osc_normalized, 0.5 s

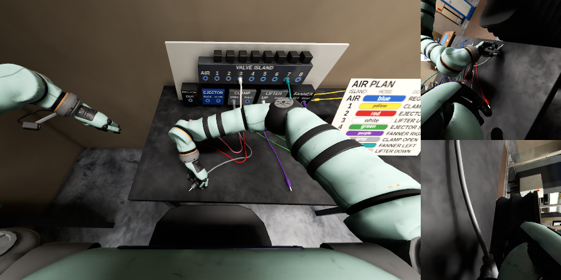R 250 58 21, -40 30 -87, -60 -80 0, 3, tips 15 28 90, 15 49 91, 6 37 53. L 393 334 162, 21 5 -98, 17 98 8, 11, tips 14 -23 90, 14 -56 91, 5 -36 62. Base. Head 0 52. Camera 112 3 544, 54 0 -84, 0 -100 0

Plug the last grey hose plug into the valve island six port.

[0.063, 0.348, 0.034, 0.052, 0.051, -0.164, 0.99, 0.000, 0.007, -0.005, 0.000, 0.000, 0.000, 0.000, 0.000, 0.000, 0.000, 0.000, 0.000, 0.000, 0.000, 0.000, 0.74, 0.000, 0.000, 0.000, 0.000, 0.000, 0.000, 0.000, 0.000, 0.000, 0.000, 0.000, 0.000, 0.000, 0.000]
